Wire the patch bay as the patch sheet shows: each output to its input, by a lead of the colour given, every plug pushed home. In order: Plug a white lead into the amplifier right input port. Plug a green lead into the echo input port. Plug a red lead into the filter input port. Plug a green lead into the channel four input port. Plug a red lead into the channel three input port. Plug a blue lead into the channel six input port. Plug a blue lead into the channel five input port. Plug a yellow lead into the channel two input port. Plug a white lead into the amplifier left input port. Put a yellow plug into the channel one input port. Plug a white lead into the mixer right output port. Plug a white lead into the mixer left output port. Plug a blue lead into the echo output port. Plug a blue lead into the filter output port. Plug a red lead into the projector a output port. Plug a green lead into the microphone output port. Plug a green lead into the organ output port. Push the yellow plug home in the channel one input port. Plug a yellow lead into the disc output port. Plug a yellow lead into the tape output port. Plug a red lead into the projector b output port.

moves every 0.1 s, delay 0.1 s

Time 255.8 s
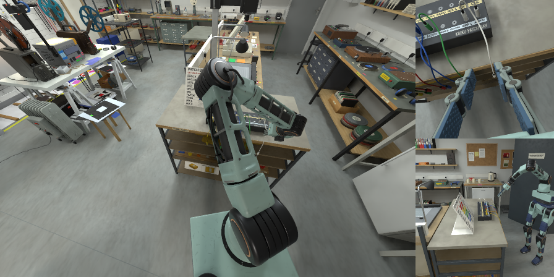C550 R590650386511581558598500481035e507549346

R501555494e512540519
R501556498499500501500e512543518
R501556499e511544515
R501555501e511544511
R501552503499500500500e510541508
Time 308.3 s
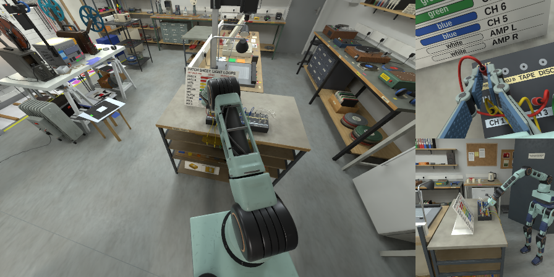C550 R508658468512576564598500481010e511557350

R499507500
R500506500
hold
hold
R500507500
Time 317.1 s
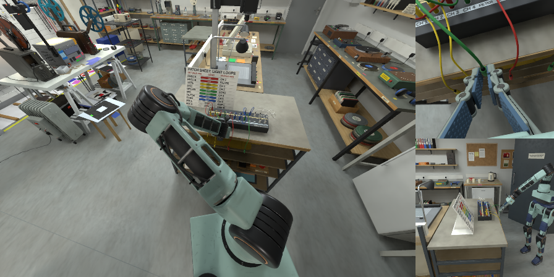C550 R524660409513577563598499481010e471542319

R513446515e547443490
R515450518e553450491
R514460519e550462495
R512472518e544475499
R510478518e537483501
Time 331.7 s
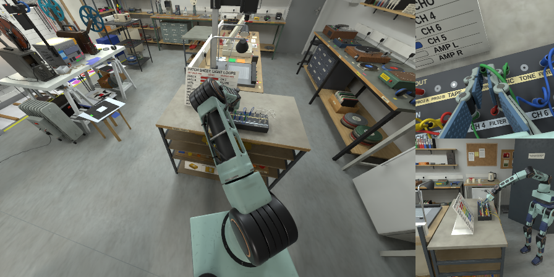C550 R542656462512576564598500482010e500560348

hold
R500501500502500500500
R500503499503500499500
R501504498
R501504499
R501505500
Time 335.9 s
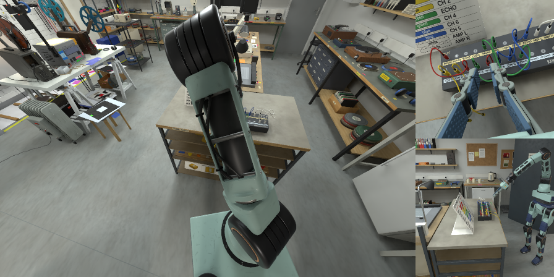C550 R535624426513574566598499481021e498518316

R488502503504500500500e483508499
R477504506507500499500e461519498
R471505508508500497500
R470503510509500498500
R464507512507500499500
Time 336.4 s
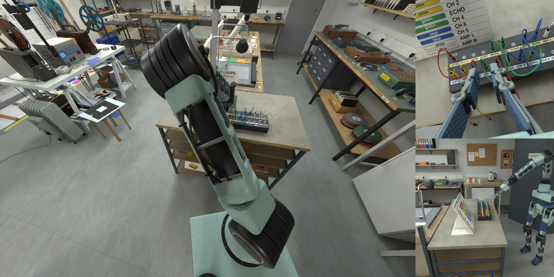C550 R525626428515567573598499481021e480528314

R457513514504500499500
R457518516
R466521516498500500500
R475524516495500501500
R485524516494500502500
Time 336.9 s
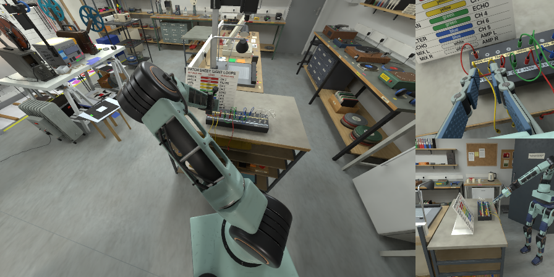C550 R505634436515565574598499481021e476536318

R491525518493500502500
R497526519493500502500
R502526520493499502500
R503526517493499502500
R502515511496499502500
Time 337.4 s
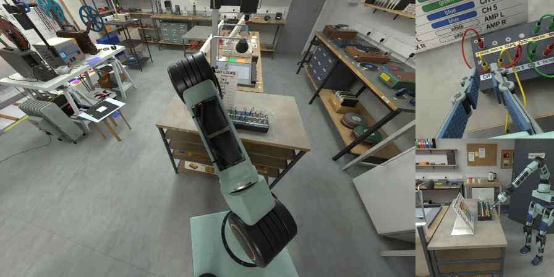C550 R503649446514575565598498480021e499539337

R500505503
R499500499
hold
hold
hold
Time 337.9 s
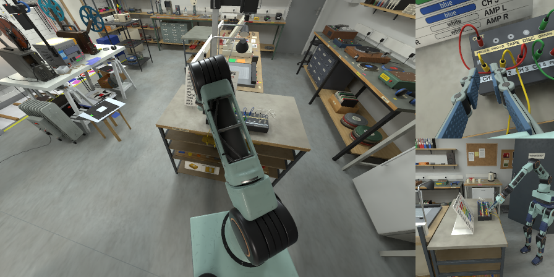C550 R503652448513576563598499481021e501539338

R501505504
R502510508
R502513510
R501511509
R502511508
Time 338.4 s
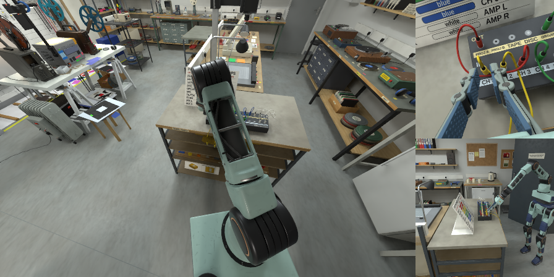C550 R503656451513576563598499481021e502544342

R502510509
R501507506
hold
hold
hold
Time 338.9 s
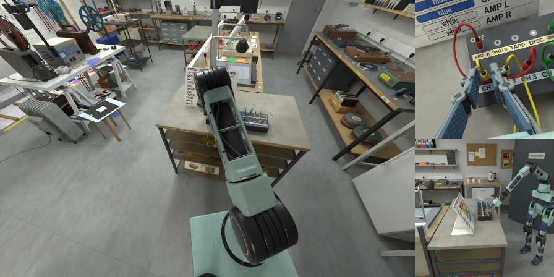C550 R504659454513576563598499481021e503548344

hold
R500500500500500500479
hold
hold
hold
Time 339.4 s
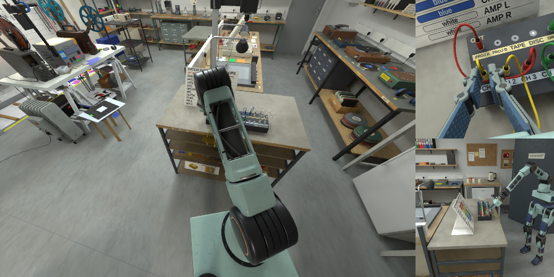C550 R504659454513576563598499481011e503548344

hold
hold
hold
hold
R500497500e506497500
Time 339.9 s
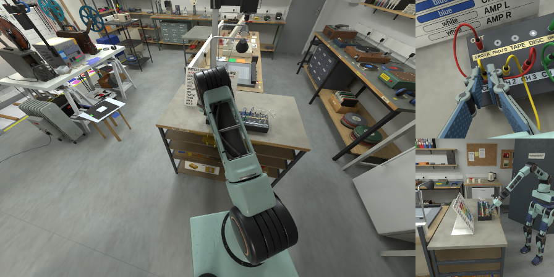C550 R504659454513576563598499481010e503548344

R499495501500501500500
R499495501500505501500
R499494500501509501500
R499495501501513500500
R498498501501515500500
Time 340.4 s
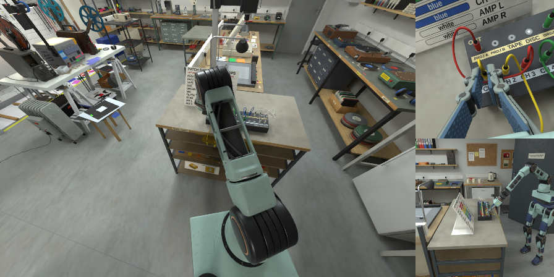C550 R504658454521577561595499469010e502549344

R499499501501517500500
R499500501501518500500
R499500502501518500500
R499501502501518500500
R499501502501518500500
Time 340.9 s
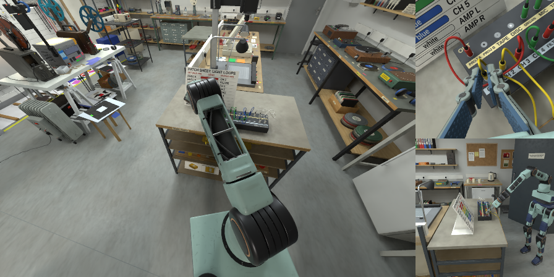C550 R503657455540576550579499439010e496559346

R499502502501518500500
R499502502501515500500
R499503501501513500500
R500502501501508500500
hold
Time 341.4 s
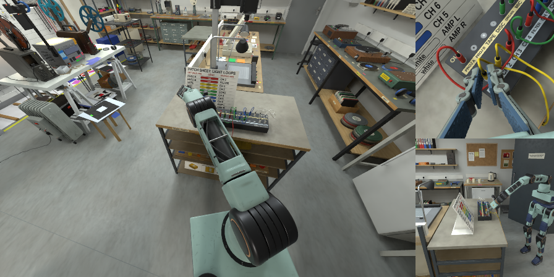C550 R503657455552576538560499420010e495576349

hold
hold
hold
R500506500
R500511500
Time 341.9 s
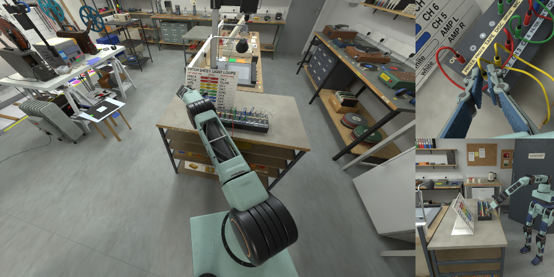C550 R503658455552576539560500420010e494577350

R500515500
R499516500
R500515500
hold
hold
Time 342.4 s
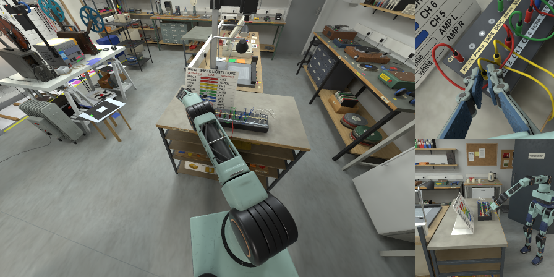C549 R503660456553575540560500420010e494579350

hold
hold
hold
R499506499
R499502500
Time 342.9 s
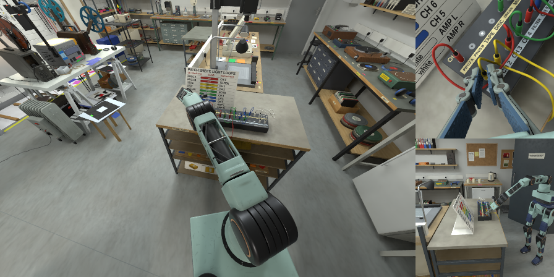C549 R503660456553575540560500420010e494578350

R499501500
R499501500499500501514
R499501499499500501511
hold
hold
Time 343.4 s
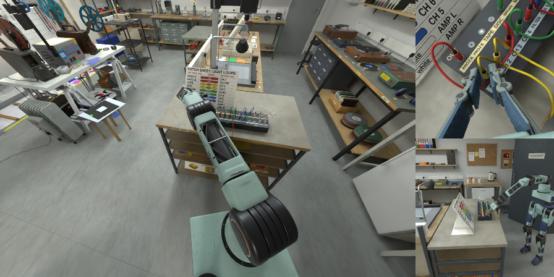C550 R503660455552576538560499420021e494578349

R500498500
R494490496
R487481491
R481474486
R478471483500500500500
